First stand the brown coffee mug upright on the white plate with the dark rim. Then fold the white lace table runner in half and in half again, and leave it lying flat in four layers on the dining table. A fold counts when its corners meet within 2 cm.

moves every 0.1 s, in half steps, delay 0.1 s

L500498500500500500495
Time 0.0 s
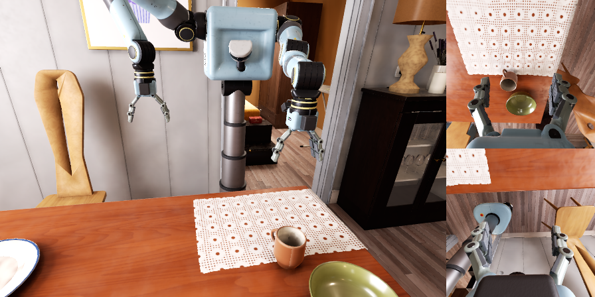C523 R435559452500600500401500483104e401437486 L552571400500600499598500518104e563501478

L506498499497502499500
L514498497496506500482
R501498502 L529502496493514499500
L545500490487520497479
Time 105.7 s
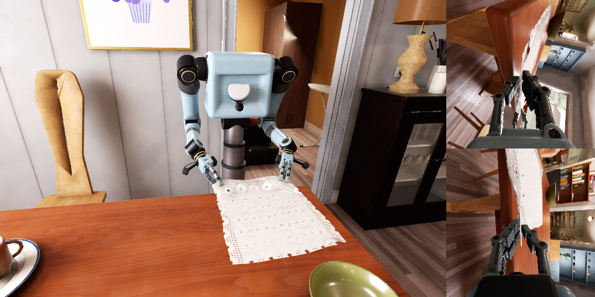C523 R497624453553540426508410457003e456596576 L566625465472536411506408461005e567596595

R510424441518500504500 L513426443525500505500
R511422434521500505500 L513424435522498504500
R513422430521500505500 L513424430520498503500
R513422430518500504500 L513424430520498503500
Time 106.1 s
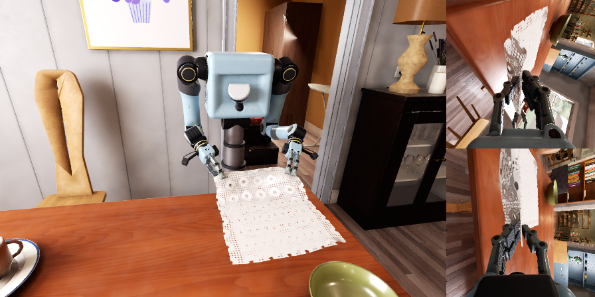C523 R499608441552551431510417445003e460603559 L568610453470549418509416446005e569603578

R513420430518502504500 L513424430520500503500
R513420430516502505500 L512422431517500502500
R514420432514502506500 L512422431514498502500
R513418435513504507500 L511420434513498500500
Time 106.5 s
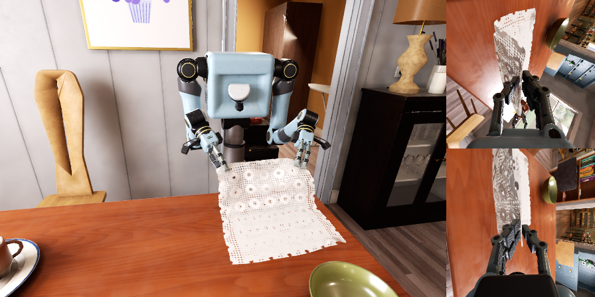C523 R502592426549561437511424436003e467605529 L571594439470559425511424436005e574606549

R513416439511506508500 L510418436512498501500
R513412442506506508500 L512414440509498500500
R510410445502506508500 L510410445
R510406450499506507500 L508406451
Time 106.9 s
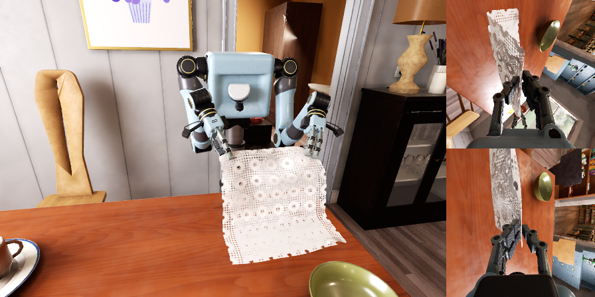C523 R504574413543567439512429430003e476597502 L573577425471565430512430430005e577599522

R507402458497506506500 L507404458496498497500
R508398464491506505500 L508400462494498497500
R506396472488506502500 L505396470489498497500
R504394478485504501500 L504396478487498496500
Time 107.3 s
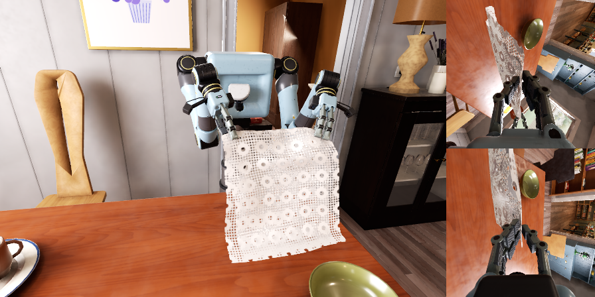C523 R506553404537566435512427432003e483585485 L574556416473564428512428432005e580588503

R503402485483504502500 L503404485484498495500
R503416487485504501500 L501416488484498495500
R501440493488502499500 L499440494487498497500
R501462497491502500500 L498462496493498499500
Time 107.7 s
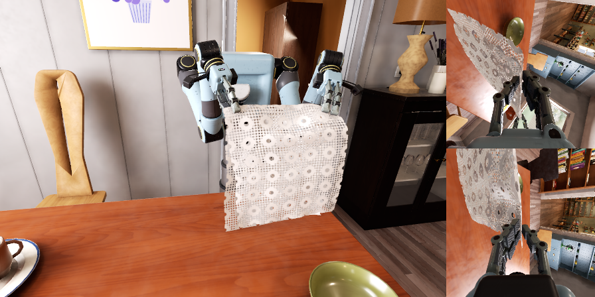C523 R506534401535560428511421440003e488574475 L575537413476556421510420440005e580578492

R500482500 L499482498
hold
hold
hold
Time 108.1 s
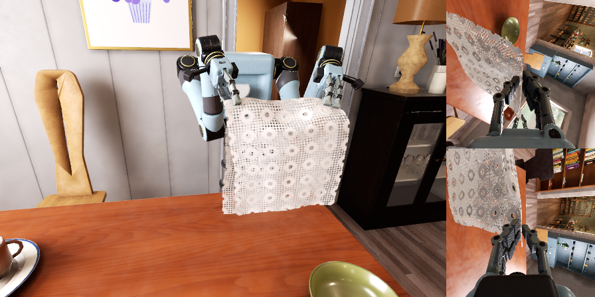C523 R506531401534558426510419442003e490571474 L575534413477555420511419442005e580575490

L501498502
hold
hold
hold
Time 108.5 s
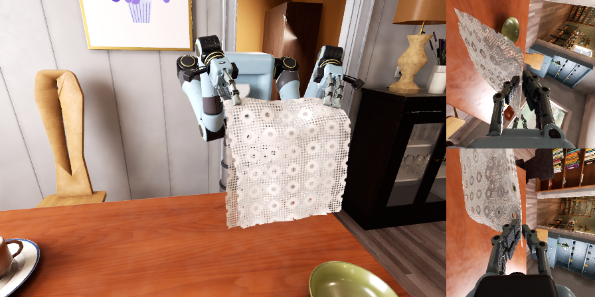C523 R506531401534558426510419442003e489571474 L575534413477555420510419442005e580575490

hold
hold
hold
hold
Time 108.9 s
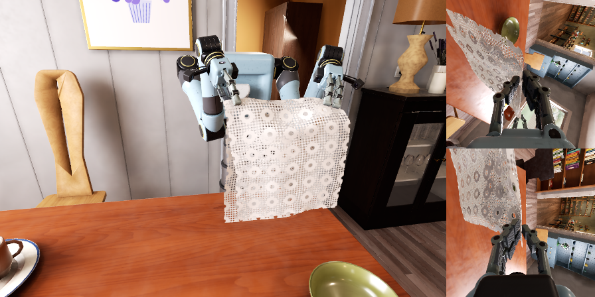C523 R506531400534558426510419442003e489571474 L575534413477555420510419442005e580575490

hold
hold
hold
hold
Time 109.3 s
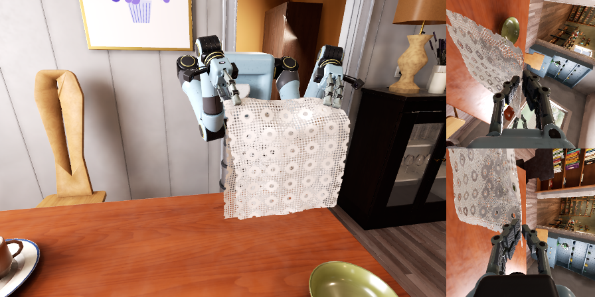C523 R506531400534558426510419442003e489571474 L575534413477555420510419442005e580575490

hold
hold
hold
hold
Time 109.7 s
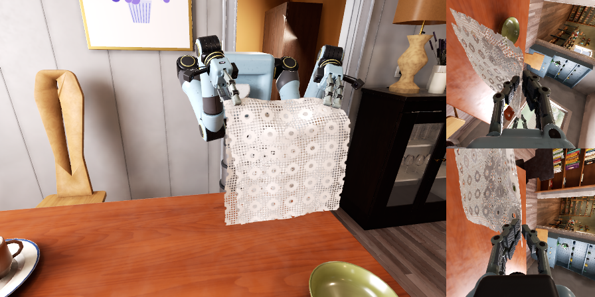C523 R506531400534558426510419442003e489571474 L575534413477555420510419442005e580575490

hold
hold
hold
hold
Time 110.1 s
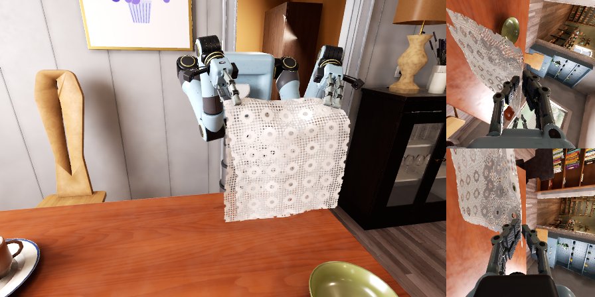C523 R506531400534558426510419442003e489571474 L575534413477555420510419442005e580575490

hold
hold
hold
hold
